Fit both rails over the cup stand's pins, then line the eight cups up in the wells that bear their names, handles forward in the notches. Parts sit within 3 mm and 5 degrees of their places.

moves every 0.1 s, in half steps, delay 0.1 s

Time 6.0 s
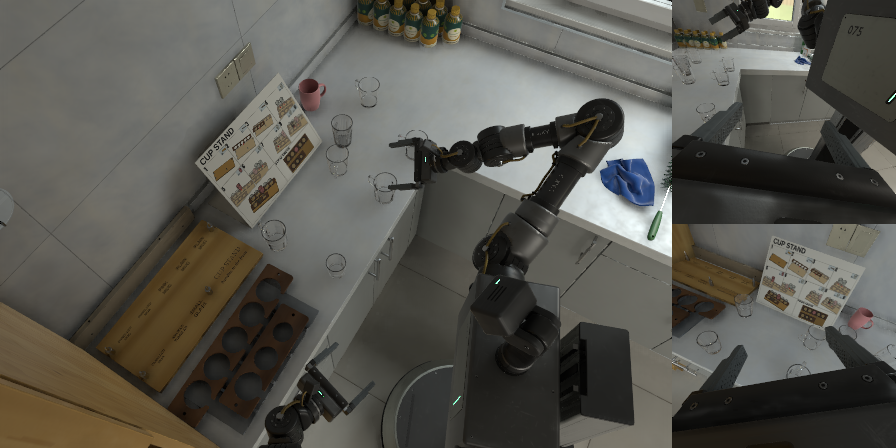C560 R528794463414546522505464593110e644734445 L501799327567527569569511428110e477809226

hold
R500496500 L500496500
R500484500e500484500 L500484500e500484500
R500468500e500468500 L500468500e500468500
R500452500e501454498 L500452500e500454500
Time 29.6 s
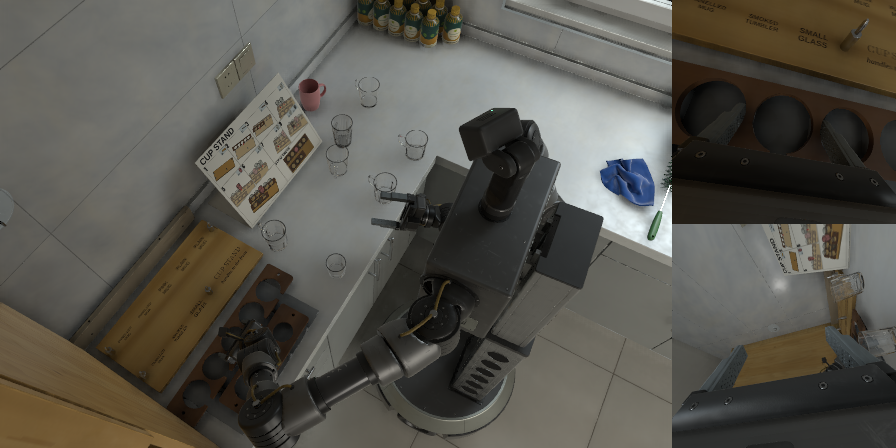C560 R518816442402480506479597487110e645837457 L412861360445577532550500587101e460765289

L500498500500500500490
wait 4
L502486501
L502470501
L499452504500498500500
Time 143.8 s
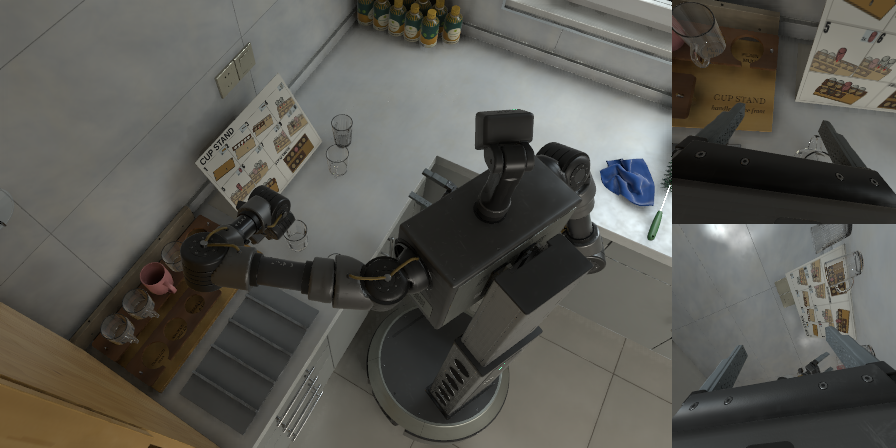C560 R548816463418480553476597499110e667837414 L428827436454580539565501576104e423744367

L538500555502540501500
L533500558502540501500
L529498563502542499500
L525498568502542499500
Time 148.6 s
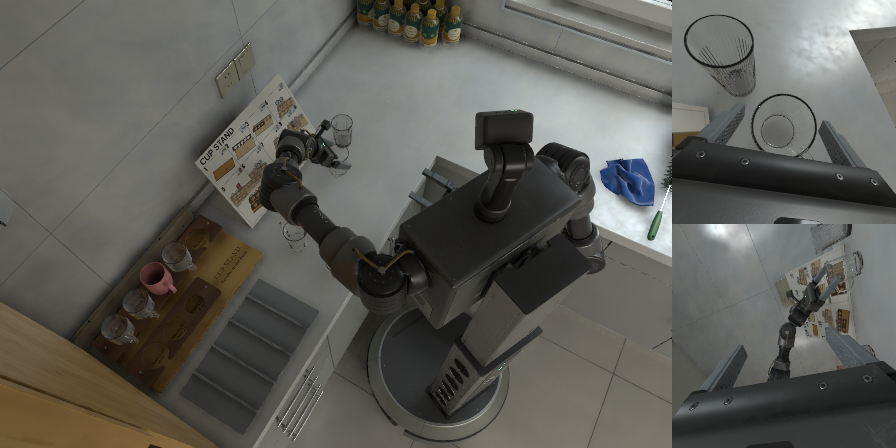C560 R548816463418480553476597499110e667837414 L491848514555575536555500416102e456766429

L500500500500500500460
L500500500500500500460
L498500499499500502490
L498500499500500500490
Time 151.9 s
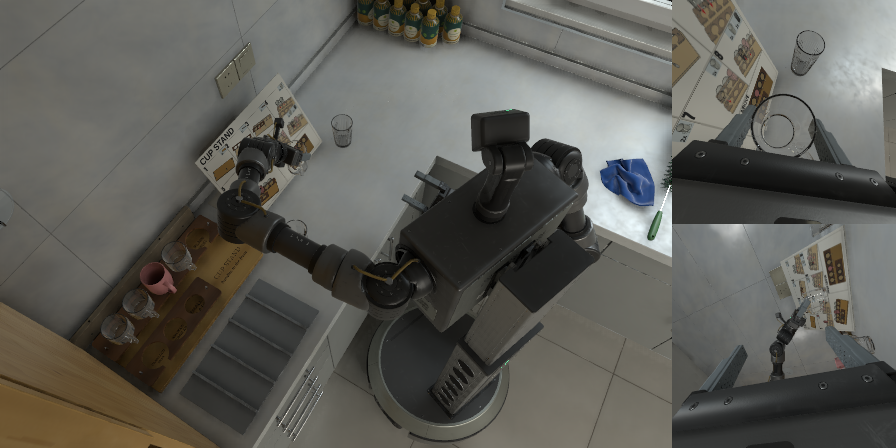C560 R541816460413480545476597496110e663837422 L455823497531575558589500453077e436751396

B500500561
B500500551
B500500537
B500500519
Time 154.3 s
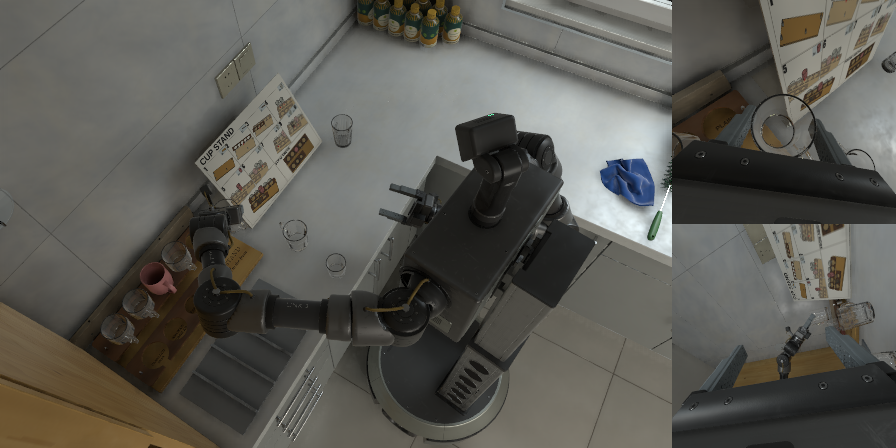C560 R524816450405480526477597491110e652837439 L406823446490575565599500516077e432752344

hold
hold
L484498499
L461500497
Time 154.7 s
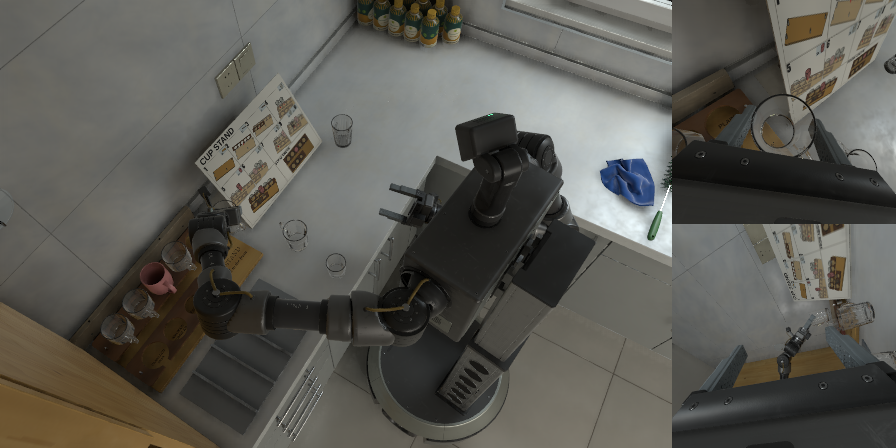C560 R524816450405480526477597491110e652837439 L406823446490575565599500516077e432752344

L435502493
L417504490499500502500
L404506486
L403512487
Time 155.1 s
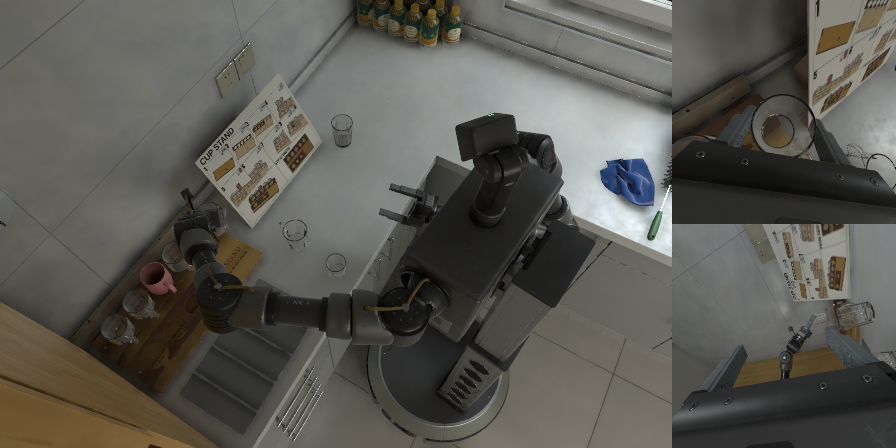C560 R524816450405480526477597491110e652837438 L392823445490575565599500515077e432753348

L420526488
L444540493
L472548496
L490542499
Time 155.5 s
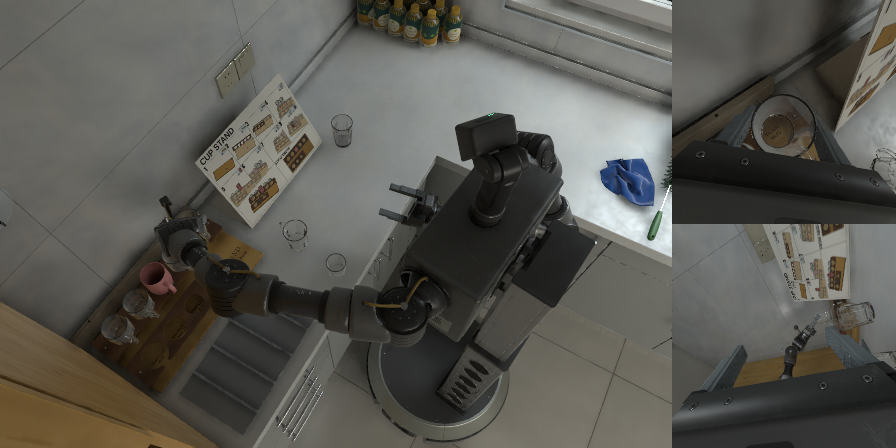C560 R524816450405480526477597491110e652837438 L377830443490575565599500515077e434758358

L498538499
L501536498
L502532501
L500526500
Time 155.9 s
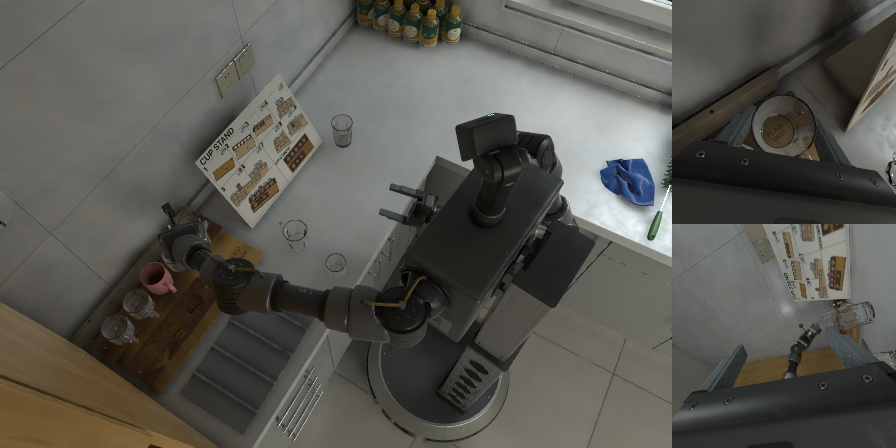C560 R524816450405480526477597491110e652837438 L377838443489575565599500516077e435764362

L500514500
hold
hold
hold
L502500499
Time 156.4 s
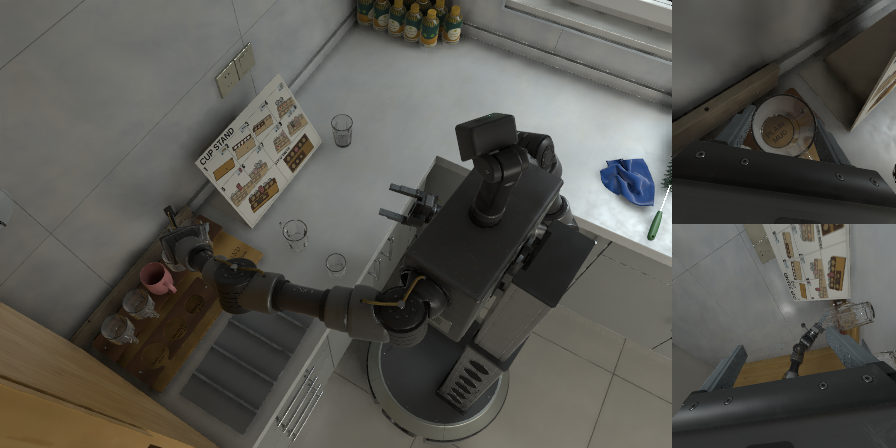C560 R524816450405480526477597491110e652837439 L377841443489575565599500516077e436767363

L505504497
L503508497
L501508498
L500506500
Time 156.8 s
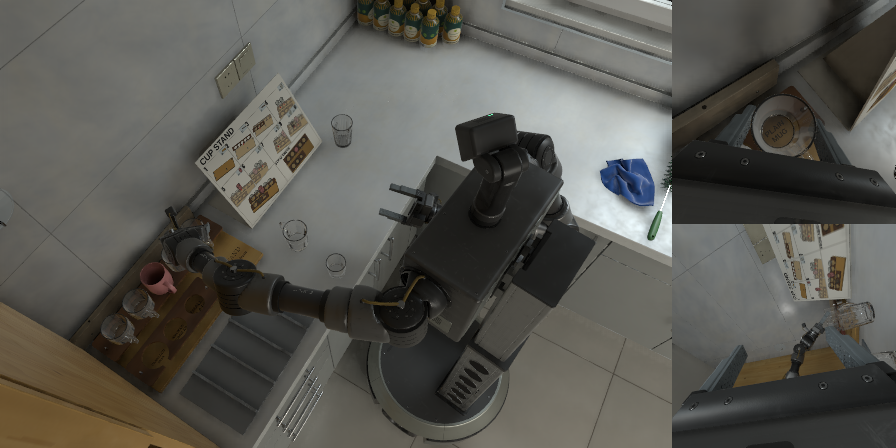C560 R524816450405480526477597491110e652837439 L377842442489575565599500516077e436768363

L502504501500500500514
L502502501500500500511
hold
hold
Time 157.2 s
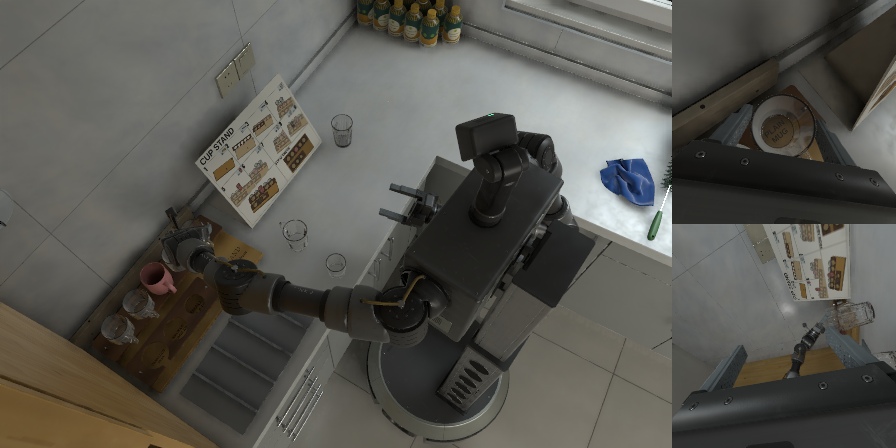C560 R524816450405480526477597491110e652837439 L377843442489575565599500516090e436769363

hold
hold
hold
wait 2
L500488492
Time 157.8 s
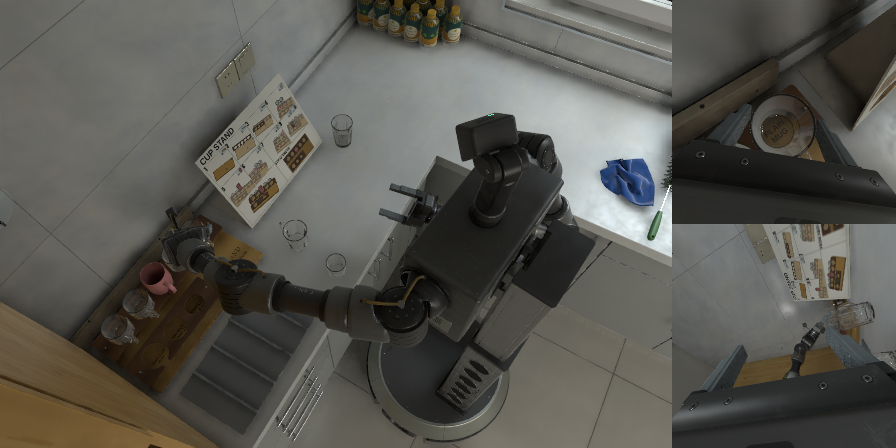C560 R524816450405480526477597491110e652837439 L377843442489575565599500516088e436769363

L503476484
L503464476
L507458471500500500515
L515446465500506500500
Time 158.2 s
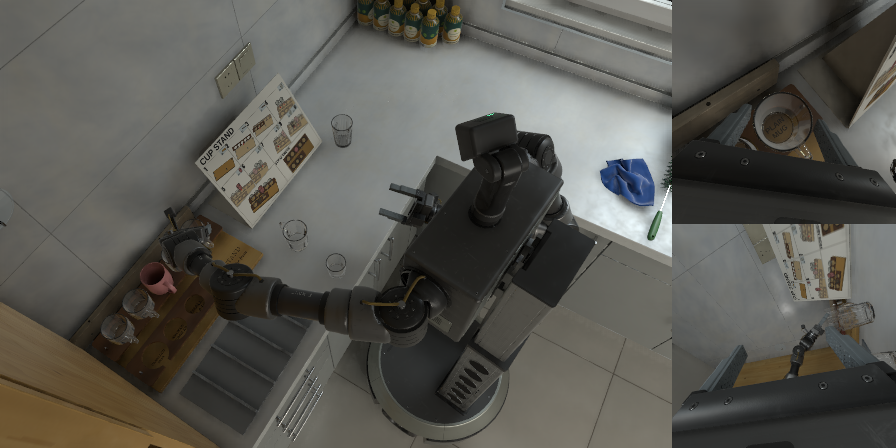C560 R524816450405480526477597491110e652837439 L378839440489575565599501516088e435765358

L528440463500514500500
L543456475500526500500
L557480492501534498500
L563498506499540498500
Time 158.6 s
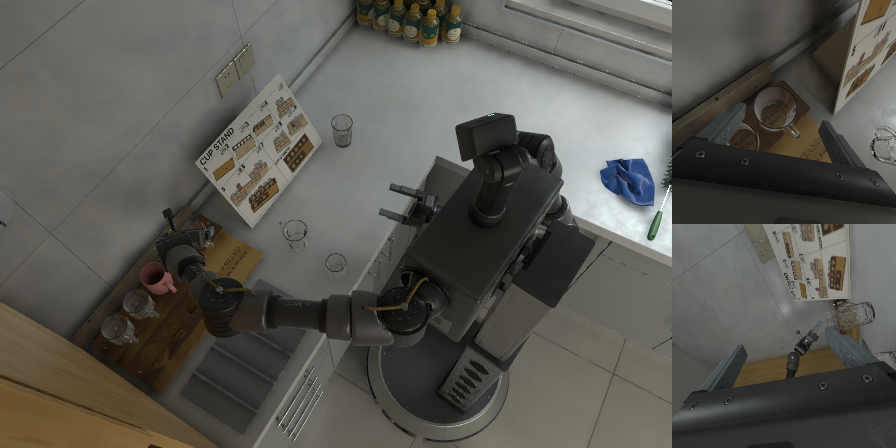C560 R524816449405480526477597491110e652837439 L384829433497575566600501504103e432756346

L562502508499540498500
L562502508500542500500
L563500505500540500500
L563500505500540500500
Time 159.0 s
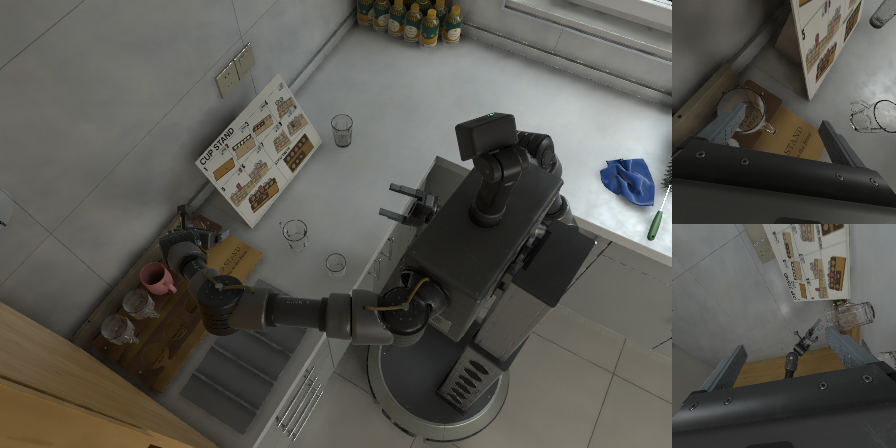C560 R524816450405480526477597491110e652837439 L397829435516576564597501476103e432754348

L561500504500540500500
L559502505501540498500
L561500506501540498500
L561502504498540499500
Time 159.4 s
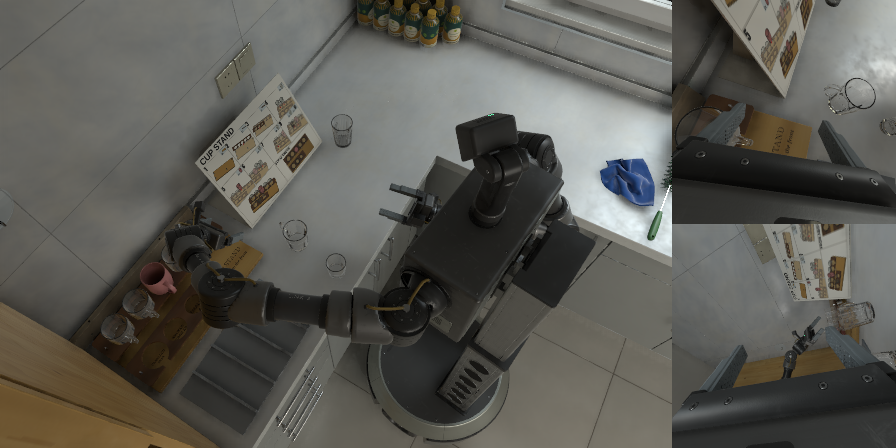C560 R524816450405480526477597491110e652837439 L408829435531575558588501453103e433752351

L562500502498540499500
L562500502500540500500
L561500504500540500500
L560502503500540500500
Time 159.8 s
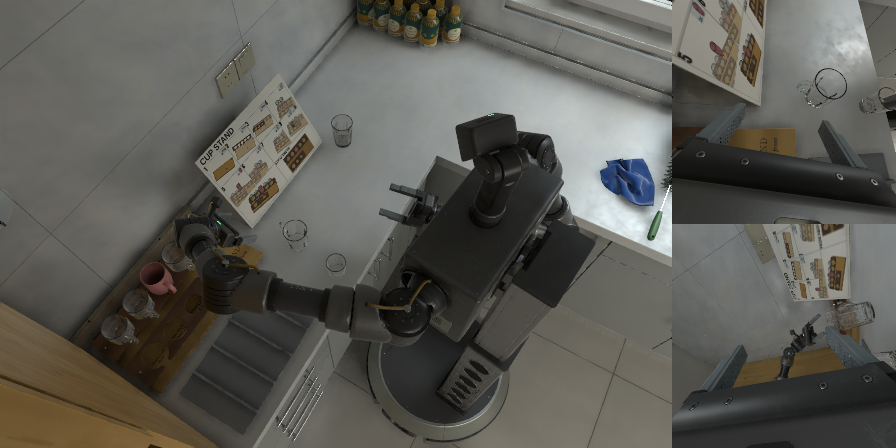C560 R524816450405480526477597491110e652837438 L420829436546576547572500430103e434749358

L558500503500540500500
L556500500498538499500
L554500500498536499500
L546500499500532500500
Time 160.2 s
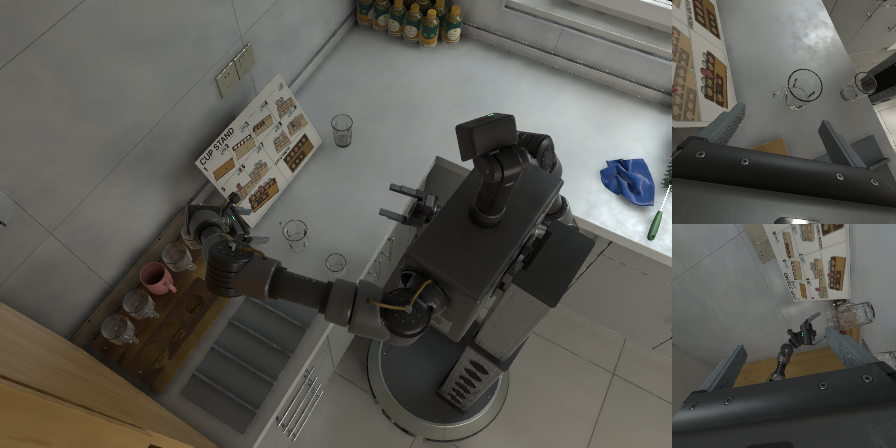C560 R524816450405480526477597491110e652837438 L432829437557576533550500413103e436746366

L537500501500526500500
L527500500501518498500
L518502501500512500500
L508500500500506500500
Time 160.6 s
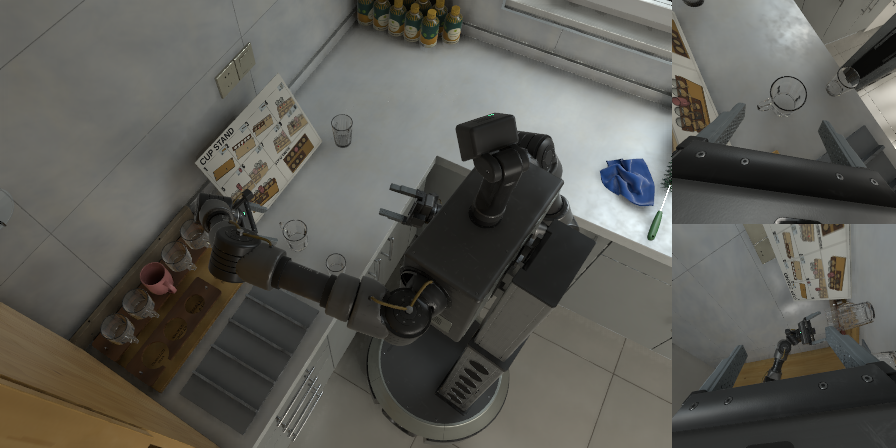C560 R524816450405480526477597491110e652837438 L440829437562576521533500405103e438744372

L504500499
hold
L500500500
hold
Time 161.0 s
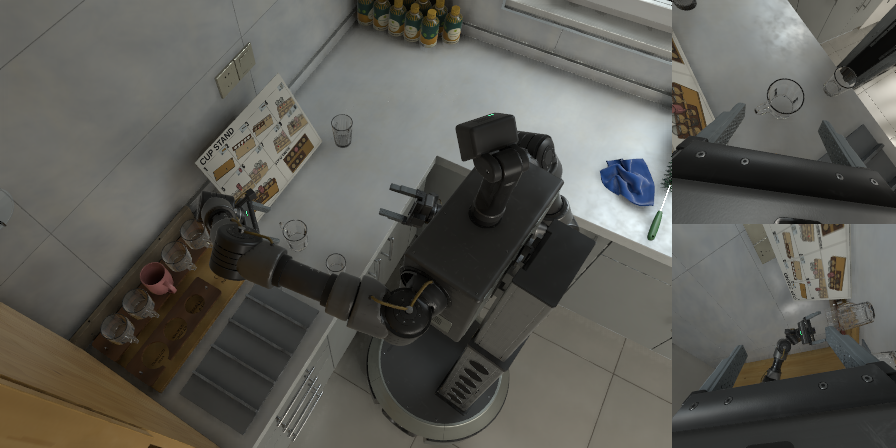C560 R524816450405480526477597491110e652837439 L441830437562576520530500405103e439744373

L506506502
L516516503
L527530506
L539544510
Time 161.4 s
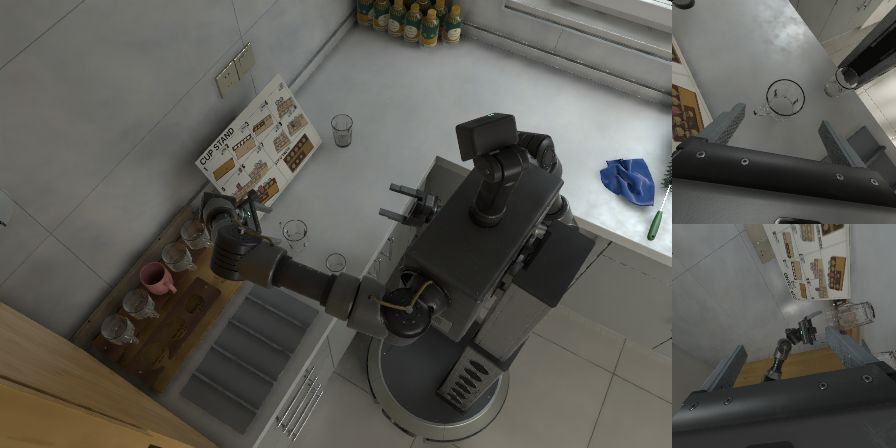C560 R524816450405480526477597491110e652837439 L444833437562576520530500405103e439745373

L547554512
L550558513498500499500
L546552514
L540544512
